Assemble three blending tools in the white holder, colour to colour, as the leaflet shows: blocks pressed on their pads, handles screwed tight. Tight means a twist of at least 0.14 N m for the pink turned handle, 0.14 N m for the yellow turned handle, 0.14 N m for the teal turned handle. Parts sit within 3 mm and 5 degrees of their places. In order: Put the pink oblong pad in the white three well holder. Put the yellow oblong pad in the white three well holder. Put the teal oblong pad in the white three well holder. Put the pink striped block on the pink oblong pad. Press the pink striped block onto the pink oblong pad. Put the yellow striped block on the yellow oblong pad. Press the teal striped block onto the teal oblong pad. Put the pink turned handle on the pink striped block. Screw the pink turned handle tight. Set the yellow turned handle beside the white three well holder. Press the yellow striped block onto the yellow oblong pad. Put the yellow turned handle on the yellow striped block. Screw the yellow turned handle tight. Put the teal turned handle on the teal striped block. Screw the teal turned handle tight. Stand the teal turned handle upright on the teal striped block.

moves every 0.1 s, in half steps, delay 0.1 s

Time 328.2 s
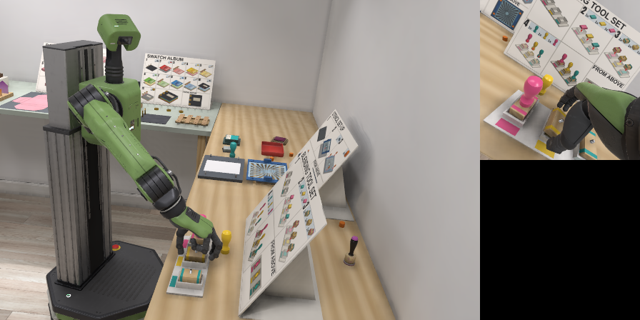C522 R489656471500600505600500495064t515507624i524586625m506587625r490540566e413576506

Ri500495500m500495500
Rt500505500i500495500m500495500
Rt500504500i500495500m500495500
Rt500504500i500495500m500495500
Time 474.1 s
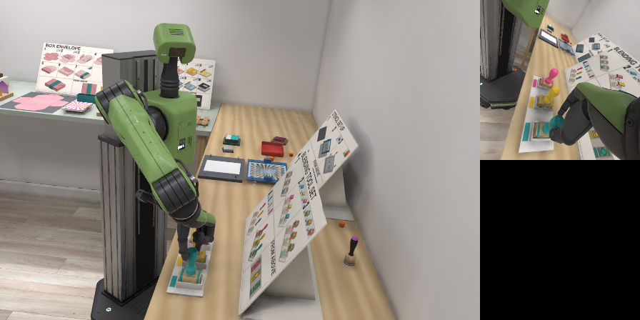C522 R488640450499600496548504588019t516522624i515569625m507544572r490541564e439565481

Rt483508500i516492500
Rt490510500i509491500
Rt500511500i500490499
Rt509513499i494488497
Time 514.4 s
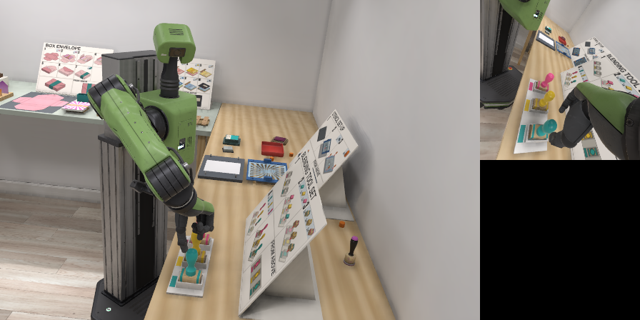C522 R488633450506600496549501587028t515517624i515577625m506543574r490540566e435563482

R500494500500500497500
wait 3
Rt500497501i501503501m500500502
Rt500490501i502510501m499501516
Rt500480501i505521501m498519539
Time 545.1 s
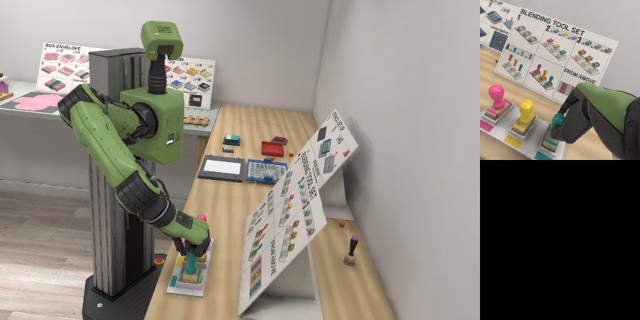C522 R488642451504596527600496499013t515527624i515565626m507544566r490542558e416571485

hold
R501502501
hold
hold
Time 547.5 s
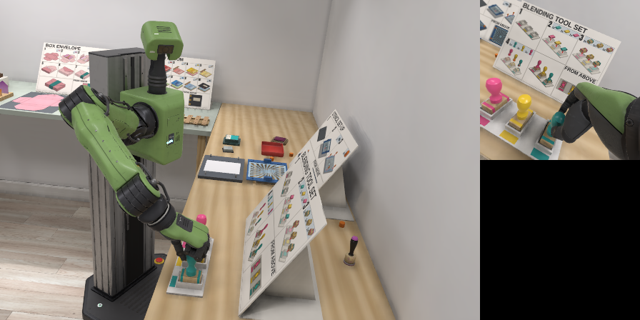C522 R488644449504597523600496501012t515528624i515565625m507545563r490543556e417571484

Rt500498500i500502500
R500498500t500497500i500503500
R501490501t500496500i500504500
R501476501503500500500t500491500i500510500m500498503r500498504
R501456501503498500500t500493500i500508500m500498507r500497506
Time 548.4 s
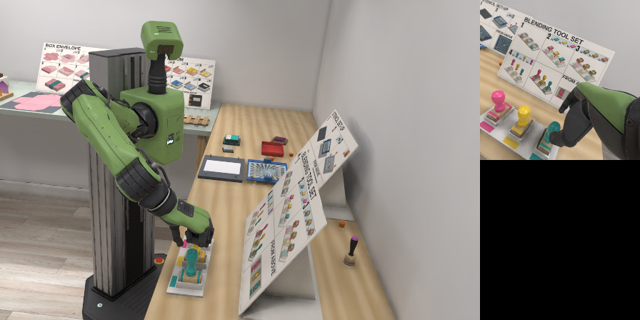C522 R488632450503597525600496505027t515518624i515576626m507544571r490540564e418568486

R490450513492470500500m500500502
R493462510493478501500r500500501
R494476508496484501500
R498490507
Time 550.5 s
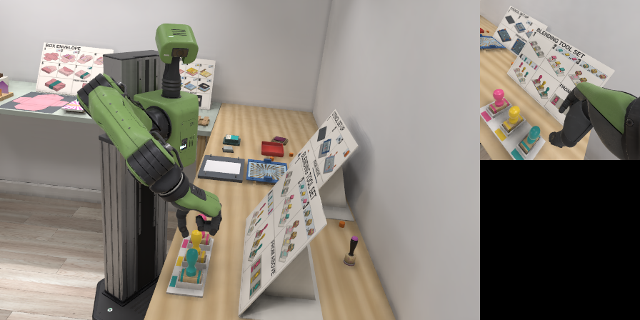C522 R491621442498598518597498524027t515517624i515577626m506543574r490540566e428563482

R503498503
hold
hold
hold
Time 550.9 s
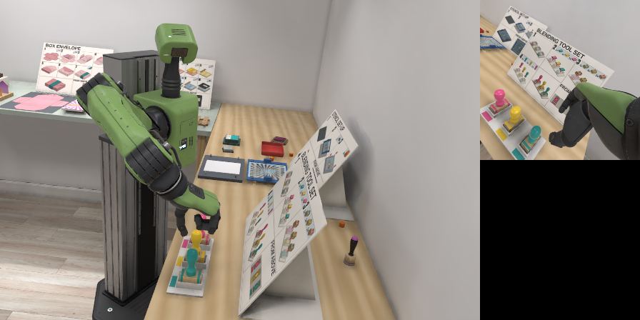C522 R491621442498598518597498524027t515517624i515577626m506543574r490540566e428563482

hold
hold
hold
hold
hold
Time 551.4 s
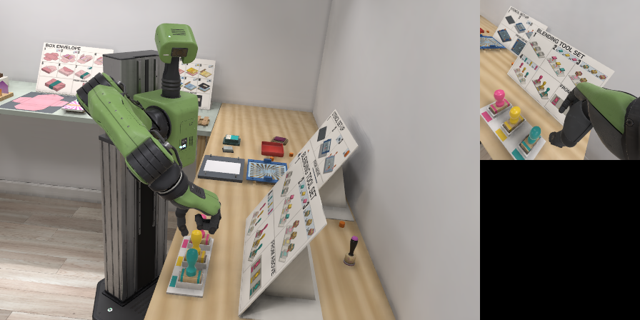C522 R491621442498598518597498524027t515517624i515577626m506543574r490540566e428563482

Rt500497501i501504501m500500505
Rt500488501i501511501m499505523
Rt500478500i504519500m498528544
Rt500475498i506521498m499552544
Rt500481497i505515498m499552527
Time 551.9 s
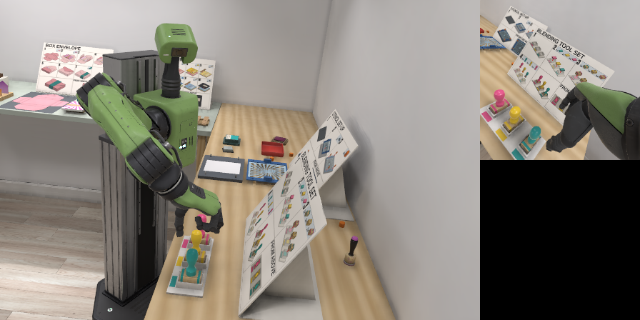C522 R491621442498598518597498524056t515502625i517591627m505556609r490540566e428563482

Ri505509499m502538508
Ri503505499m502518500
Ri502503499m502508500
hold
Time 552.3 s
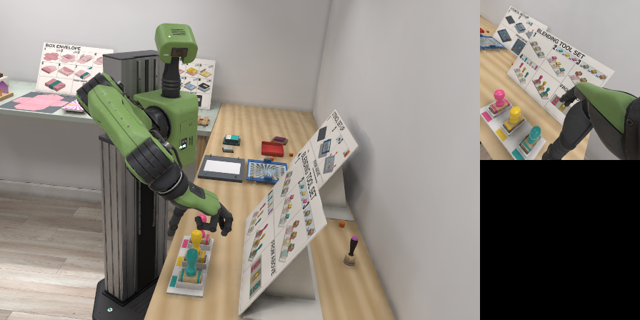C522 R491621442498598518597498524096t515488623i523604625m506604625r490540566e428563482

hold
hold
R497502503497494500500t500508502i500498500m500495500
R496506504496486501500t500511502i500493500m500491500
R494512508493476501500i501492500m500488500
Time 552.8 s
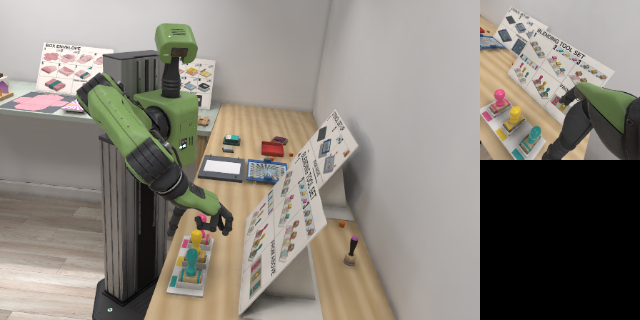C522 R491621443498598517597498526096t515489623i523600626m506605625r490540566e428563482

R494516511492468500500t500510501m500488500
R493516513490464498500t500511500i500493499m500488500
R494516514490462498500t500510500i500491499m500488500
R494516514492460497500t500510500i500491500m500490500
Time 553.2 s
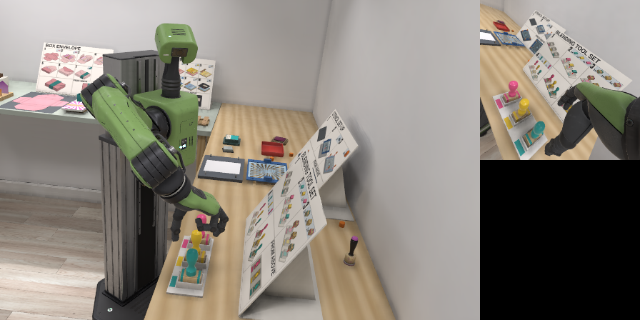C522 R490624444495599511589500545073t515503625i524591626m506590625r490540566e431563482

R493514513493460498500t500510500i500490500m500495500
R494514511494462497500i500495500m500495500
R496514513496462496500t500502500i500496500m500496500
R497514514496462496500t500498500i500499500m500499500
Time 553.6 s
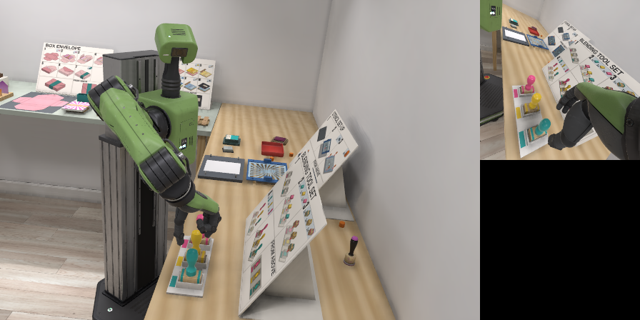C522 R488627446495600503573501569050t515515625i524579626m506581625r490540566e435563482

R497512514497464494500t501504499i500496499m500498499r500500499
R497510511499470496500t500502500i500499500m500499500r500501500
R497508508500476497500t501507499i500496499m500496499r500500499
R497506506500482497500t500499500i500501500m500499500r500500501
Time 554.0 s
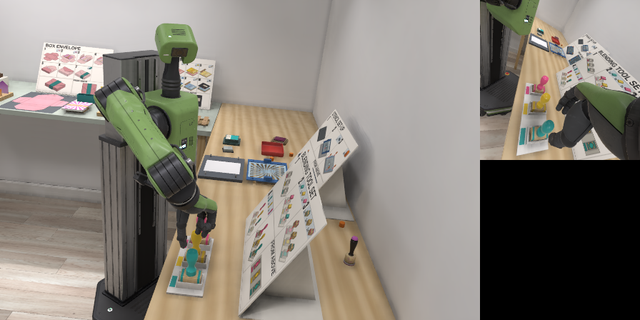C522 R488630449498600500553501585045t515517624i524576625m506578625r490540566e439564482

R499504504500488497500t500499500
R500502503
R501500501500498500500
hold
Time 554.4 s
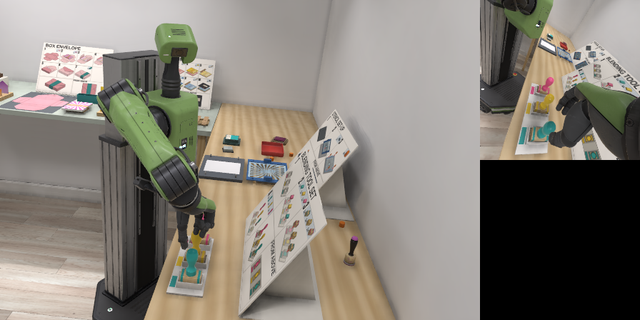C522 R487631450500600500545500589045t515517624i524577625m506576625r490540566e440564481

hold
R501520501500494500500t500501500
R503540503500488500500t500505499i500498500m500498500r500500499
R501546501500484500500t500501500m500499500
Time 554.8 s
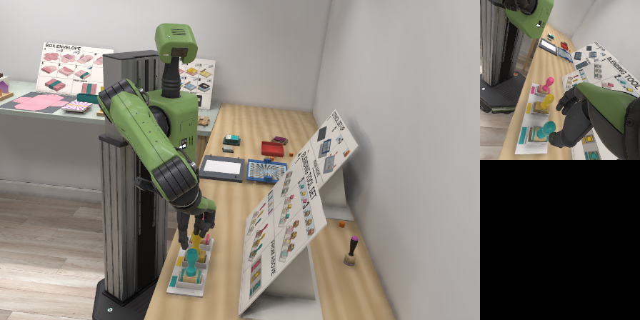C522 R488632450500600500543500590045t515517624i524577625m506576625r490540567e441565481

R500536500500480500500t500506499i500497500m500498500
R500520500500480500500t500498500i500500501m500500501
R501508501500480500500
R501504501500484500500i500501500m500501500
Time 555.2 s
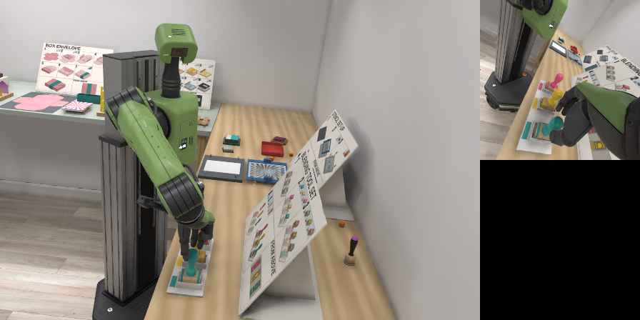C522 R488640450500600500531500595039t515521624i524575625m506575625r490540566e445568480

R501502501500488500500
hold
R500500500
hold
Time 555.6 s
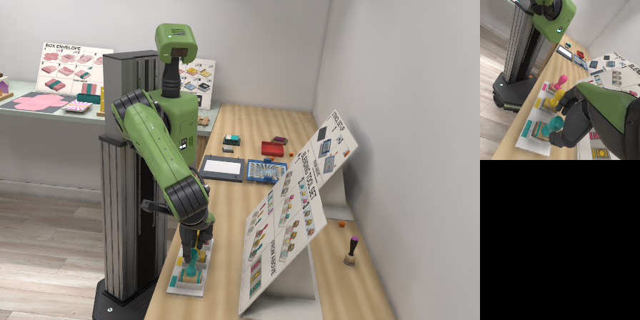C522 R488640450500600500522500598043t515518624i524576625m506576625r490540566e448569480

Rt500504500i500495500m500495500
hold
Rt500504500i500495500
Rt500504500i500495500m500495500
Ri500495500m500495500
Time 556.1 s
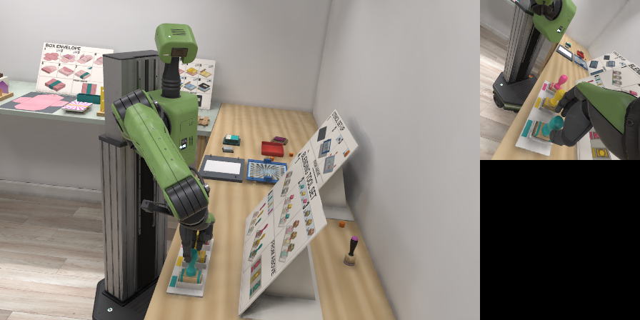C522 R488640450500600500522500598035t515521624i524571625m506571625r490540566e448570480

Rt500503500i500495500
Rt500503500i500495500m500495500
Rt500503500i500495500m500495500
Rt500503500i500495500m500495500
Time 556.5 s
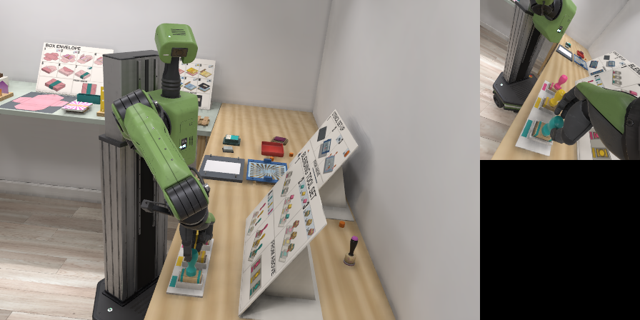C522 R488640450500600500522500598026t515525624i524565625m506566625r490540566e448570480

Rt500501500i500495500m500498500
Ri500499500
Rt501512497i499495498m500495498r500500499
Rt502524493i498490496m499489495r500500497
Rt502527491i498488495m499488494
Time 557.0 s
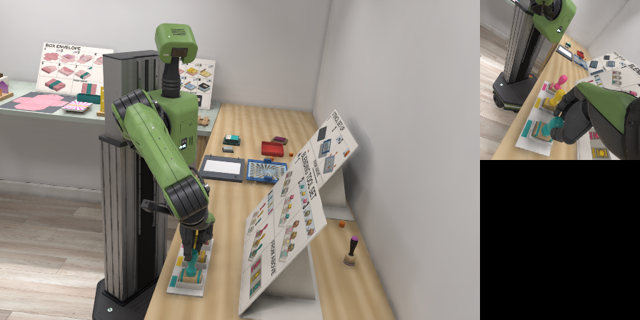C522 R488640450500600500522500598021t515526624i524561626m506563625r490540565e448569480

R500502500i498487495m499487494r500500497
R501504501m500486494r500500497
R501506501i498488496
R501510501t503528490i497487495m500485493r500500497
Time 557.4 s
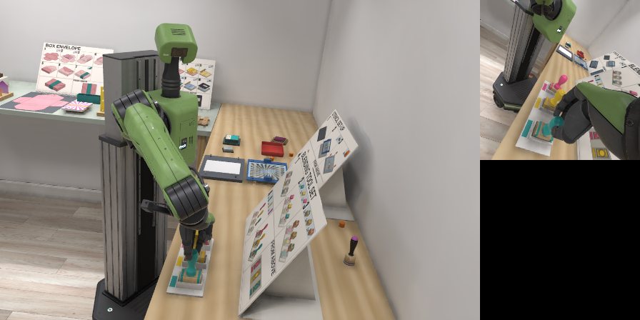C522 R488640450500600500522500598018t515528624i524560625m506562625r490540562e448570480

Rt503529489i497486495m499484493r500501497
R500510500
Rr500501498
hold
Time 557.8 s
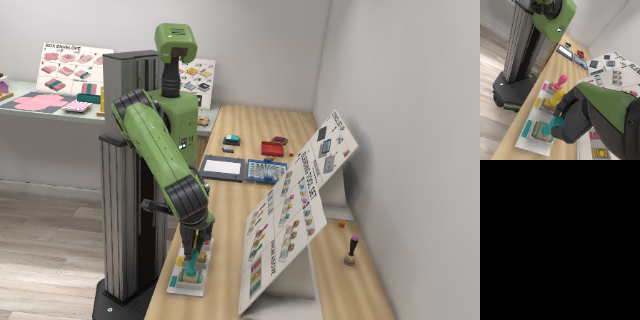C522 R488640450500600500522500598018t515528624i524560625m506562625r490542557e448569480

Rr500501498
hold
R501514499
hold
R503514500500500500500
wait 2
R501512499500502500500
R503510497500506500500
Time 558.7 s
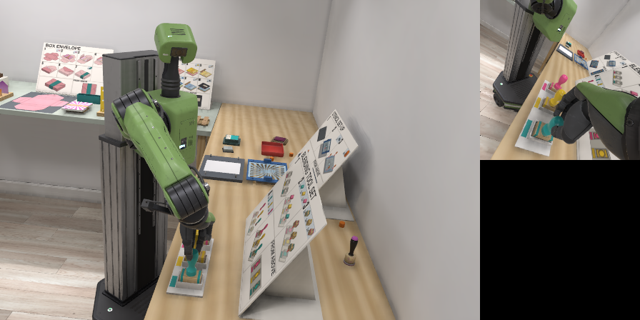C522 R488641450500600499522501597018t515528624i524560625m506562625r490542556e448569480

R501508499500510500500
R501508499500514500500
R500508497499516499500
R500508497499518499500
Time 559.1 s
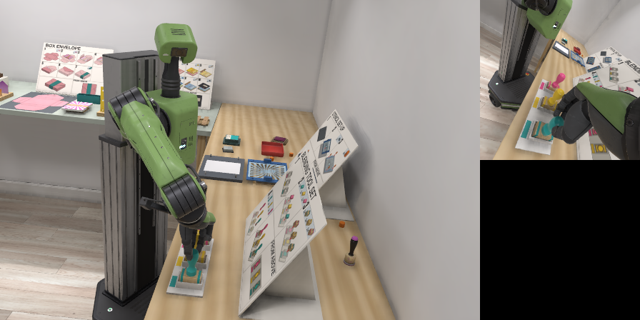C522 R488640450500600499529501596018t514528624i524560625m506562625r490542556e446569480

R500510497500518500500
R501508499500516500500
R503508497500516500500t507530489r500501500
R501508496500518500500
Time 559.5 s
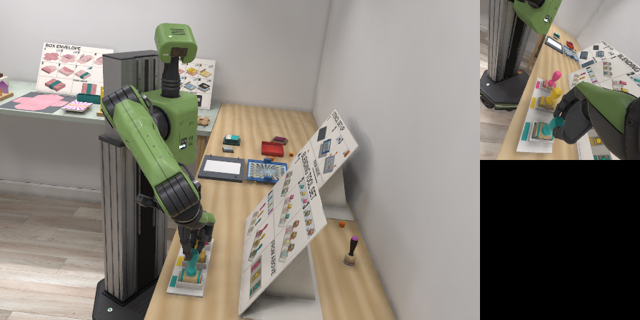C522 R488640450501600499540501592017t512528624i524559625m506562625r490542556e442568480

R500508497501518499500
R501508499501516499500t510530489m499483492
R503508497501510501500
hold
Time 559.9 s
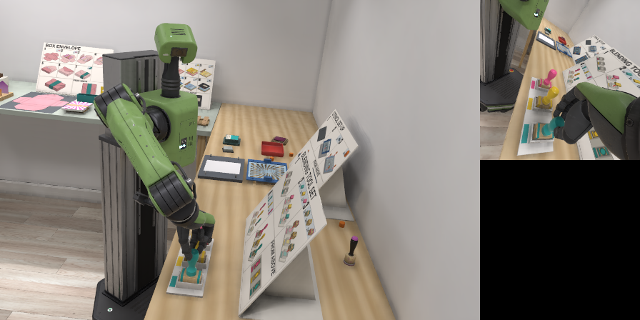C522 R488640450501600499550500587017t510529624i524558625m505562625r490543556e439567480

hold
Rt512530488
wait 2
R501506499t507516496i498494498m501491496
Rt499500500i500499500m500499500
R500506497t500498500i500501500m500501500
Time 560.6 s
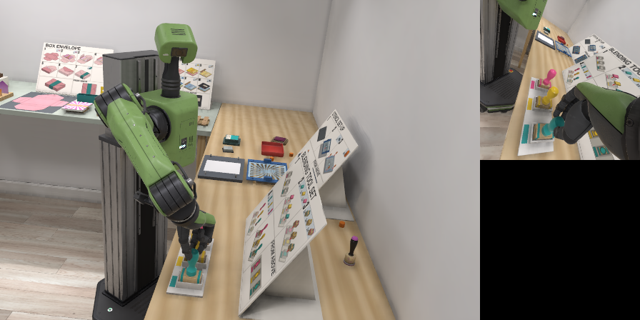C522 R488640450500600500550500587017t510528624i524559625m505563625r490543556e439567480

R500504497t500497500i500503500m499503500
R500504497500502500500t501497500i500504500m499504500
Rt502494500i500510500m500508500r500499502
Rt504490500i501516500m501511500r500498506
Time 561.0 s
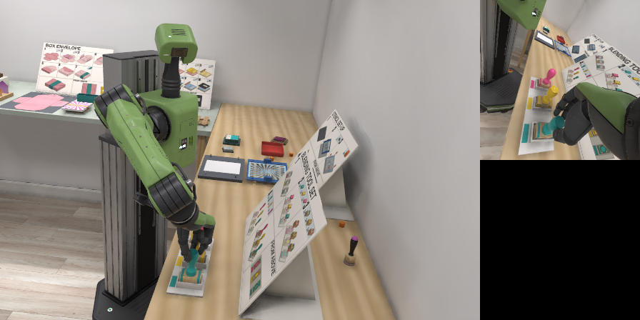C522 R488641450500600500551500586025t510525624i525563625m504566626r490543556e439567480

Rt504493501i499514500r500497507
Ri499507500r500498506
Rt502500500i499501500r500499505
R500502503t501501500m501500500
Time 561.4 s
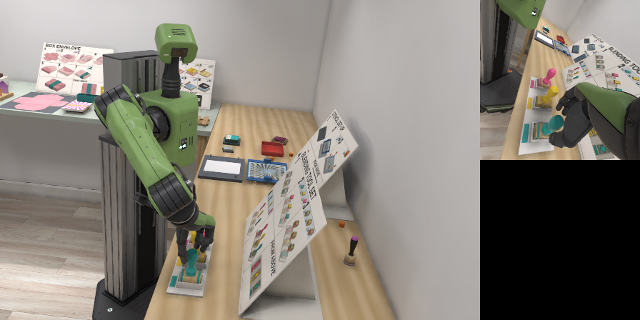C522 R488641450500600500551500586045t514517625i524577625m505576626r490540564e438568480

R497504506503500500500
R496506504
R499506501
R500506500
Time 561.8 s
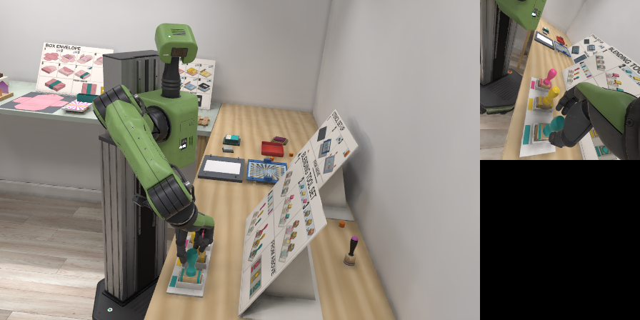C522 R487642450500600501551499586044t515517624i524577625m506576626r490540566e438568479

hold
hold
Rt500504500i500496500m500495500
Rt500505500m500494500
Rt500505500i500496500
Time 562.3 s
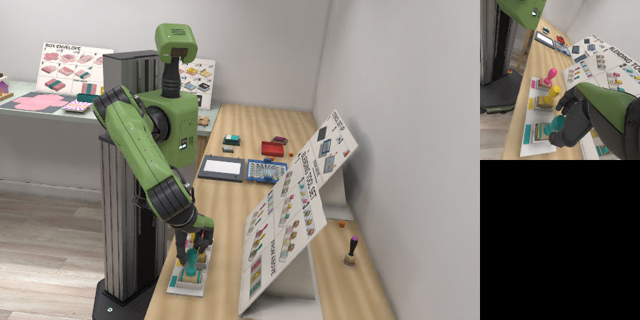C522 R487642450500600501551499586042t515518624i524576625m506575626r490540566e438568479

Rt500504500i500496500m500494500
Rt500504500i500496500m500494500
Rt500504500i500496500m500494500
Rt500504500i500496501m500494500
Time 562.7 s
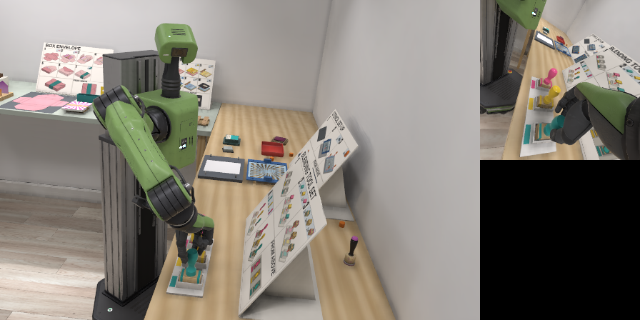C522 R487642450500600501551499586030t515524624i524570625m506567626r490540566e438568479

Rt500502500i500496501m500499500
Rt500499500i500495500
Ri500493500m500500499
Ri500493499
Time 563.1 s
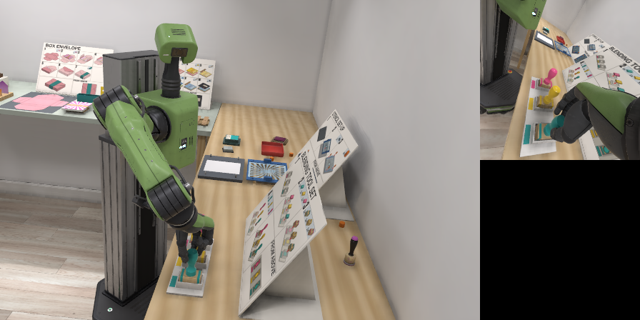C522 R487642450500600501551499586026t515525625i524565626m506565626r490540566e438568479

Rt500501500i500494500
Ri500495500
Rt500507499i499498499m500497499
Rt501508498r500500497
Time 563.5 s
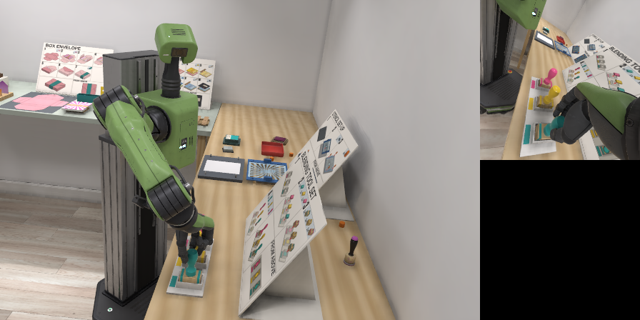C522 R487642450500600501551499586024t515524625i524559626m506565625r490540566e438568479

R501498499
R501496499t501509498i499495499m500496499r500500497
R500494500i499494499m500495499r500500497
R500492500t501509498m500494498r500500497
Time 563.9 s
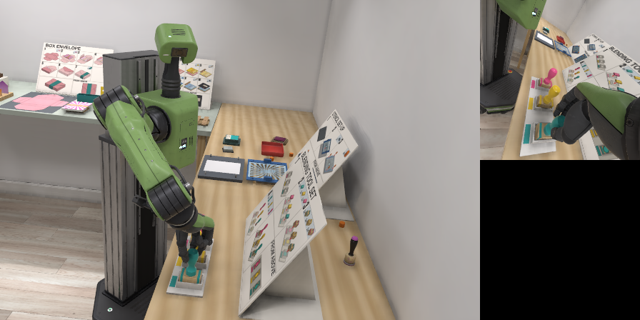C522 R487642450500600501551499586021t515526624i524560626m507565625r490540563e438568479

R500490497
R500488497i499495498r500501497
R500490500
R501492501
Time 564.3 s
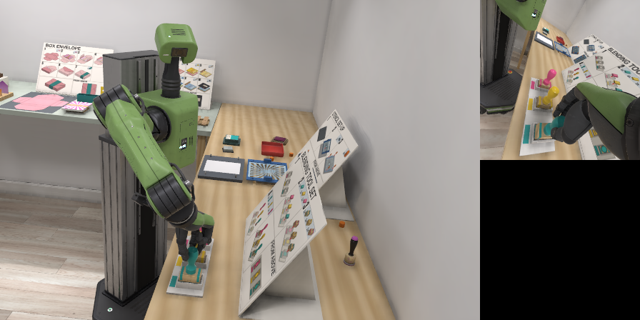C522 R487640450500600501551499586021t515526624i524559626m507564625r490541559e438567480

R501494501t501512498i499495498r500501498
R501496501t501513497i499494498m499494498
hold
Rr500501499
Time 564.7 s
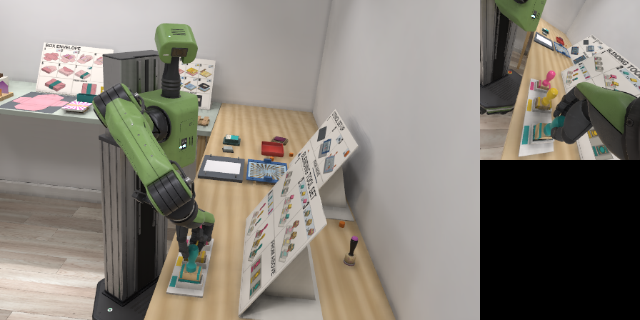C522 R487639450500600501551499586020t515526624i524559625m506564625r490542557e438567480

Rm500493498
hold
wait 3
R501502499
R503504500499500501500
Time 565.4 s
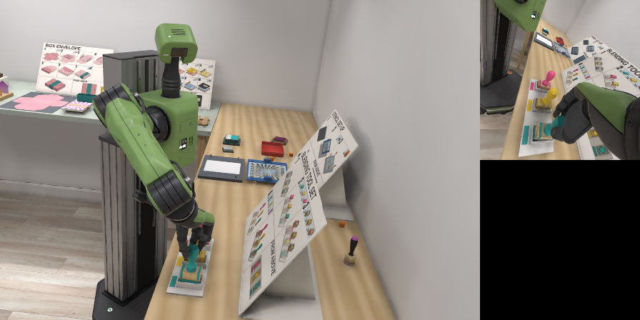C522 R488639450500600501551499586020t515526624i524559625m506564626r490543556e438567480

R503508500
R503510500
R500510500
R500510500
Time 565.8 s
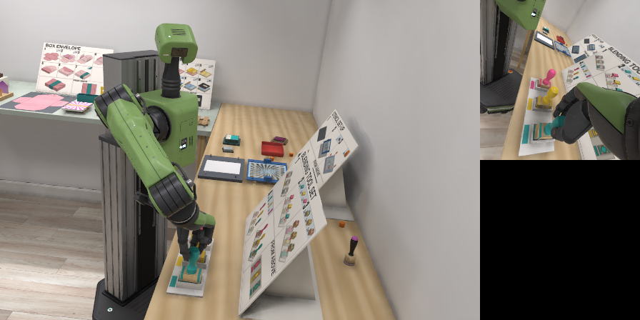C522 R488641450500600500551500586020t515526624i524559625m506564626r490543556e439567480

R500500500
R501498499
hold
hold
